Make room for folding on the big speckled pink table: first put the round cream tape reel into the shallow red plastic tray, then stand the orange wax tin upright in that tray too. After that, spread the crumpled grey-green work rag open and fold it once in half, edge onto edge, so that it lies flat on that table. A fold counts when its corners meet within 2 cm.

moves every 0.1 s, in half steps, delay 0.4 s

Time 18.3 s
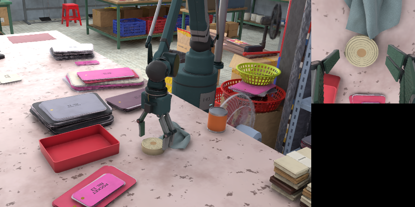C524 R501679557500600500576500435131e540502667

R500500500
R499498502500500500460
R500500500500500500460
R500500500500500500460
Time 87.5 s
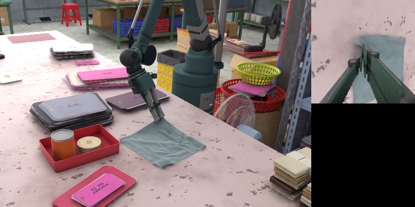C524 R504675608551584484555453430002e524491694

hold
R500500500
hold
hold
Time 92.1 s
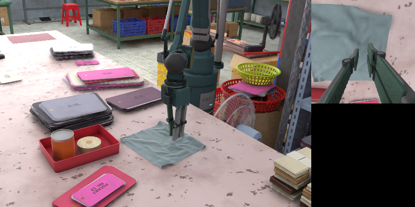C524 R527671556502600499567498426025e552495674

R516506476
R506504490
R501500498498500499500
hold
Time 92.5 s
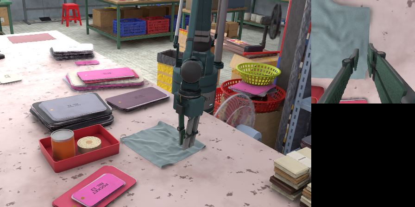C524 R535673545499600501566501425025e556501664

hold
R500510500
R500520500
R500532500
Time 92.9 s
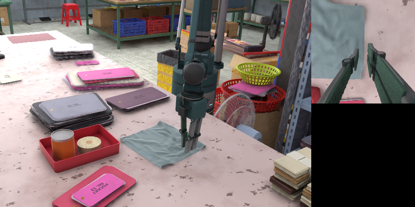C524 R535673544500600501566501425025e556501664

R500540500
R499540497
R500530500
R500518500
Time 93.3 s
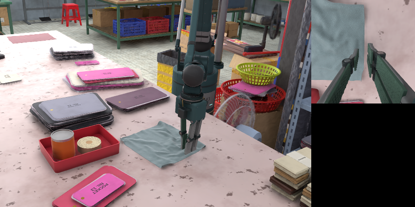C524 R535678544500600500566500425025e555503662

R500508500
R500508500500500500475
hold
R501506498
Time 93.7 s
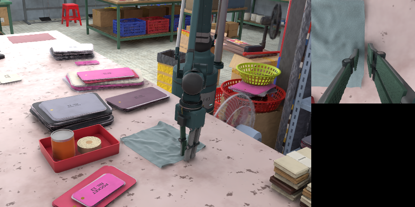C524 R535684544500600500566500425025e555506658

hold
hold
hold
hold
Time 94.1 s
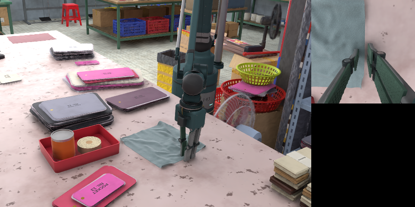C524 R535684544499600501566501425023e555506658

hold
R496494505
R492484510
R485468516
R479456522
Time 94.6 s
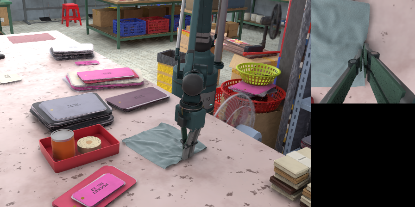C524 R535684544500600500566501425002e555506658

R472448534499500497500
R467448541497500497500
R461448545495500496500
R455452549495500496500
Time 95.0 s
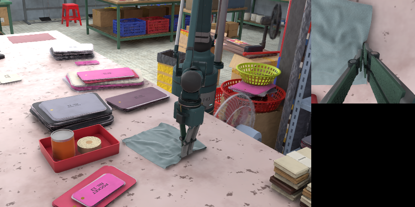C524 R532679546500600500566500425002e554502663

R454460553495500496500
R453468555493500495500
R450478558493500495500
R449484559494500493500
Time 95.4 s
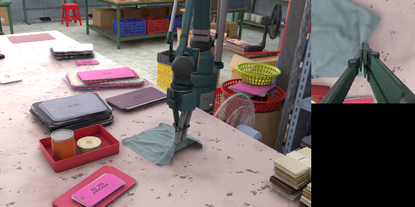C524 R523666557503600497566495425002e551493676

R450492556492500493500
R454498551492500493500
R466504538494500493500
R477504525497500497500
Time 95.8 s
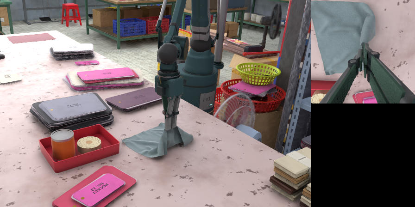C524 R514661568507599491566489426002e547487689

R489502511
hold
R501500498
hold
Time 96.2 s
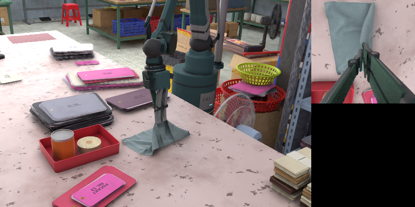C524 R505661578513598485565480427002e544485695

hold
hold
hold
hold
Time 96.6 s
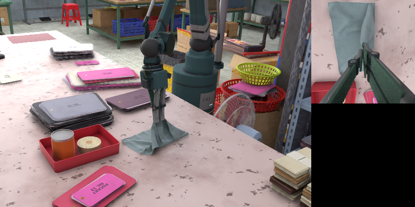C524 R504661579512598486565481427002e544485695

hold
R493506508497502497500
R485512516494502493500
R475518527489500489500
R467526536487498489500
R465532540486500486500
R468534537488500487500
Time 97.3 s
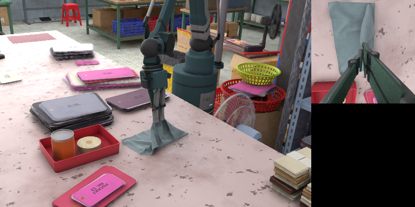C524 R503662580514598484564479426002e542485696

R470534533489500489500
R473534530489500489500
R477534525491500490500
R483532521494500493500
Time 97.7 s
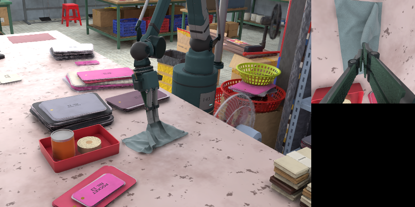C524 R497668587523594474562465430002e534487696

R486530514498498495500
R489528511498498495500
R491522507497500497500
R495512507498500499516
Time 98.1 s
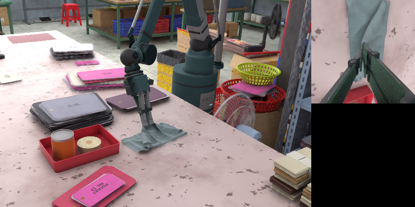C524 R491676594530589465558454433002e525491694

R499504504500500500500
hold
hold
hold
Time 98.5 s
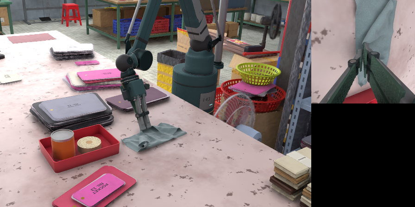C524 R489681596533587463557450435002e520494692

hold
hold
hold
R497494503
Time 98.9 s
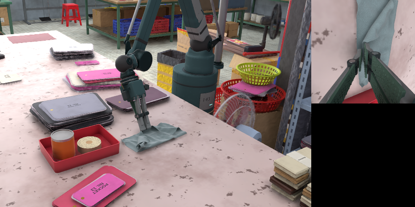C524 R489681596533587463557451435018e520494692

R493484508
R489470513
R485460518
R482454525
R479450526
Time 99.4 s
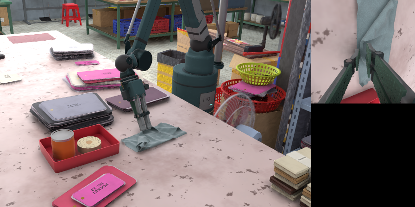C524 R488679597533587463557451435018e520493693

R483458521
R488472515
R493488508
hold
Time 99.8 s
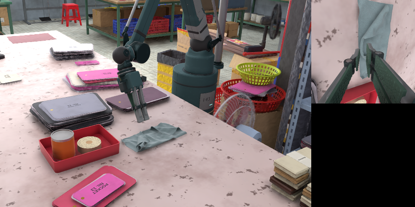C524 R484668602533587463558451435018e524487702

hold
hold
R504500491500490504500
R507502481503478510503
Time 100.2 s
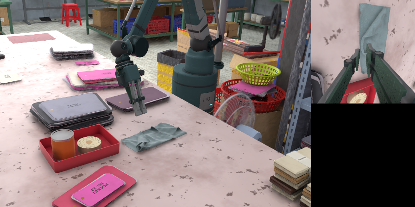C524 R482666604533587463557451435018e526486705

R512504470504462517500
R513504460504448523500
R517506451505440526500
R519508447506436528500
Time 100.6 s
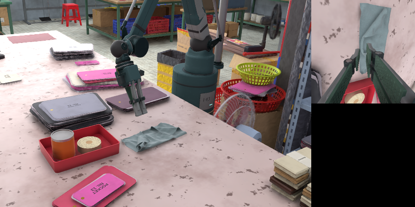C524 R483666602532588466564453439018e526486704

R519506447506436528500
R518506449505436530503
R519506447504436529500
R519506445504438527500
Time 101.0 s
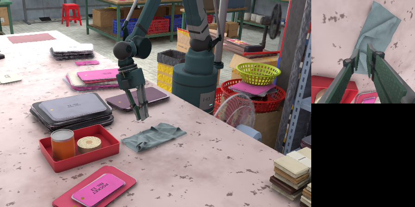C524 R487667592526595484592470473021e530489695

R518510449503446525500
R517512451503458520500
R513512462501476513500
R510510474500490506500
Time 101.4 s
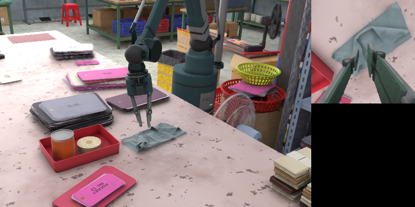C524 R491668580510599498597491521024e536491685

R504506489497496501500
R501502496
hold
hold
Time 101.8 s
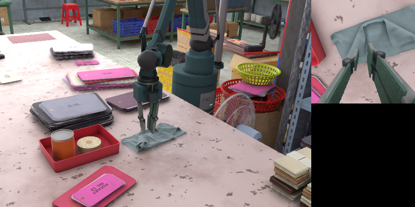C524 R494671572500600501591500541024e539494679

hold
hold
R500508500
R500518500
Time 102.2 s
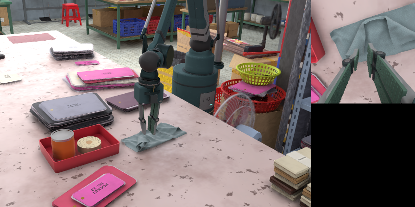C524 R494671571500600500591500542024e539494679

R498532499
R499540502
R499538502
R500528500
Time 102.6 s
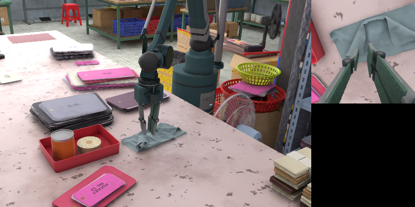C524 R494673571500600500591500542024e539495678

R500518500
R500510500
hold
hold
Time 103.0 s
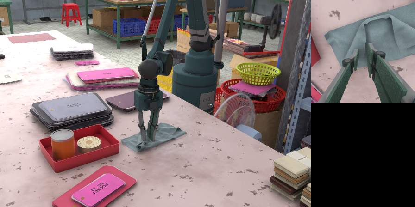C524 R493681571500600500591500542024e537499673

R500500500500500500490
R500500500500500500490
R500500500500500500490
R500500500500500500490
R500500500500500500493
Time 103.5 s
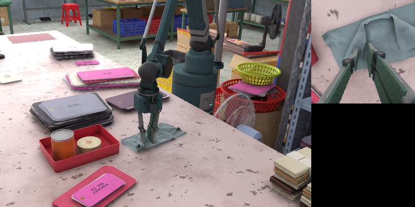C524 R493682571500600500591500542024e536499672

R500500500500500500493
R500500500500500500493
R500500500500500500495
hold
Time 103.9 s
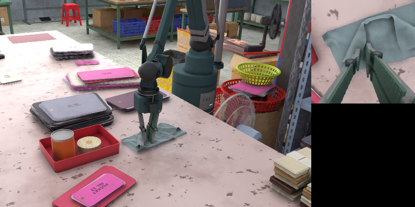C524 R493682571500600500591500542014e536499672

hold
hold
hold
hold
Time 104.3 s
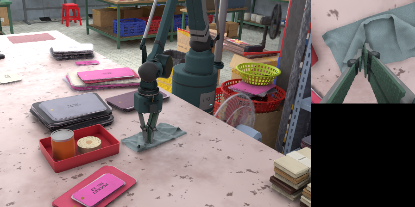C524 R493682571500600500591500542003e536499672

hold
R498490499500504500500
R493480502500508500500
R484466502501516498500
R475458503500526496500
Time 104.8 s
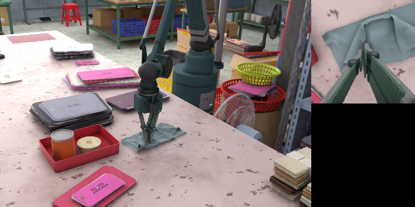C524 R493682571500600500591500542002e536499672

R464456503501542492500
R455462504501558487500
R451472504500564483500
R450482508497566480500
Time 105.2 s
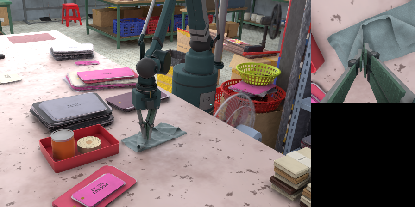C524 R490675572502600500595498530002e536497676

R450498506494566476500
R454510508491564475500
R458520507488558476500
R463524507486552475500
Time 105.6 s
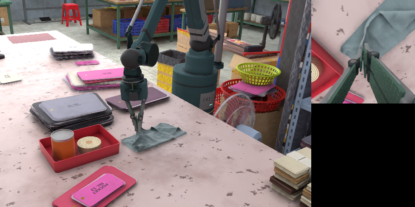C524 R479668573516599496596484478002e529496680

R470528505487542478500
R476528506488532482500
R484522502489522489500
R490514503492512493500
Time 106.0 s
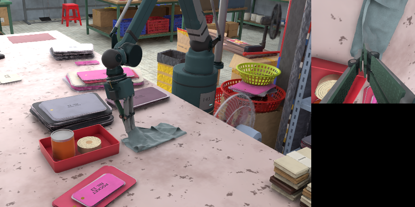C524 R471672574527594480577466445002e519499683

R496506500497506497500
R498502499
R500500500502500501500
hold
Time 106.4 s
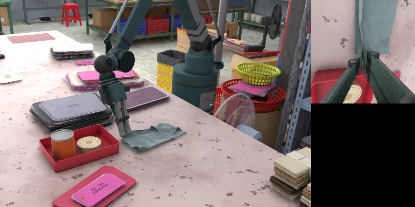C524 R467677575532589466561454436002e512502683

hold
hold
R499504502498500499500
R499508502
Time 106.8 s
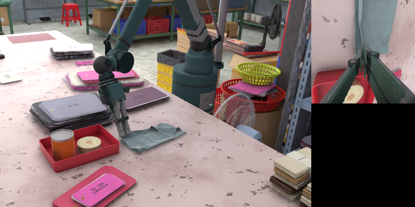C524 R467677575532589467561454435002e512502683

R497514503497500497500
R496516505497500497500
R496514505497500497500
R499508504499500497516
hold
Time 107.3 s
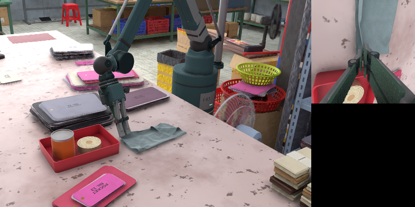C524 R467679575532588466561453436002e511503683

hold
hold
hold
hold
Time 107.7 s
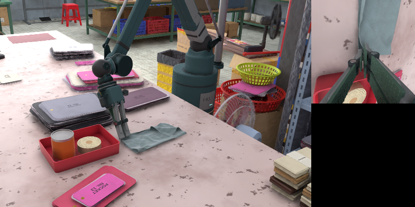C524 R466681576534587464560451437002e509504682

hold
hold
R497492503
R493484508
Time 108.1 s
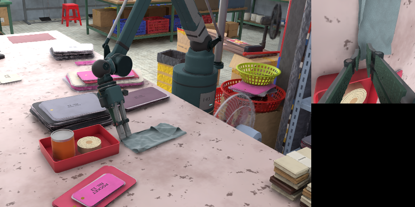C524 R466681576534587464560451437018e509504682

R492472516
R495462524
R501454535
R507456542
R508464535
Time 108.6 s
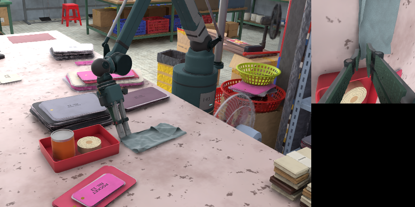C524 R465678578534587464560451437018e510502685

R506476524
R502488511
hold
hold
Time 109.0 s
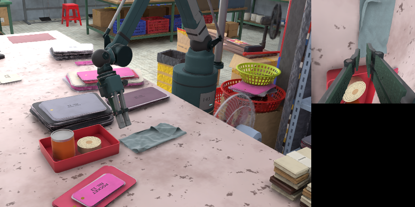C524 R466669585534587464560451437018e515495693

hold
R511500500503510499500
R522502498508520501503
R539502498514536501500
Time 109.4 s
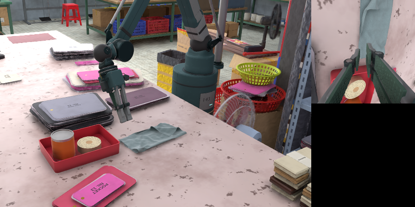C524 R466667587534587464560451437018e516494695

R554504500521550502500
R564502501523558502500
R566504500525560503505
R568504501527562502500
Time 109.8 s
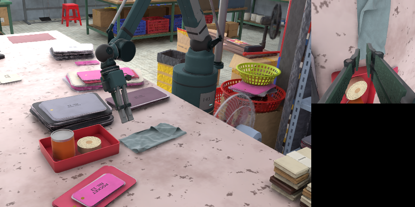C524 R469667587530589465553454429018e520492696

R569504499527562502500
R569502499525562501500
R569504499525562501500
R567506498525562501500
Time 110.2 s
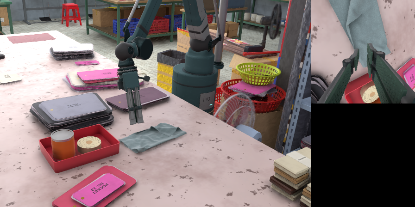C524 R485668587513595473509472405023e534486697

R566506500525558501500
R566506500520548499500
R562508501513534499500
R547508501510518497500
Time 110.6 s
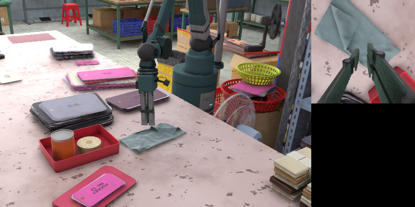C524 R498669587502599486469488406023e544485694

R530506499503506497500
R513504501
hold
hold
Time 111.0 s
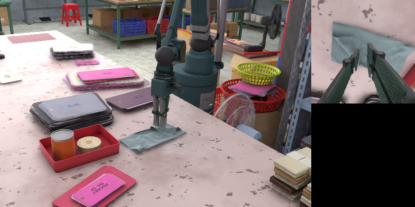C524 R512670587498600499440498420023e549486689

R500500500501500498500
hold
R498508499
R498520499
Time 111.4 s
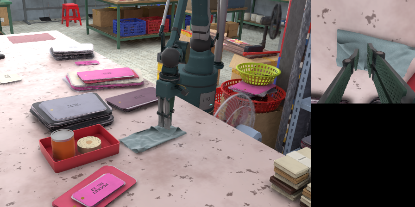C524 R515671587499600500439499421023e550486689

R499534497
R500540500
R500538500
R500532500
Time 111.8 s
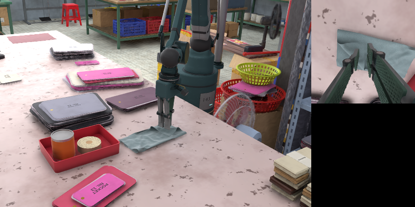C524 R515672587500600500439500421023e549487687

R500520500
R500508500
hold
R500502500
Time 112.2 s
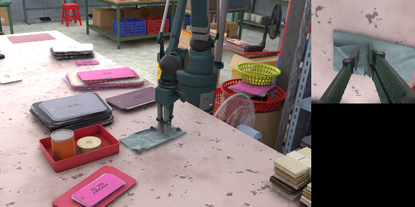C524 R515681587500600500439500421023e547491681

R500500500500500500490
R500500500500500500490
R500500500500500500490
hold
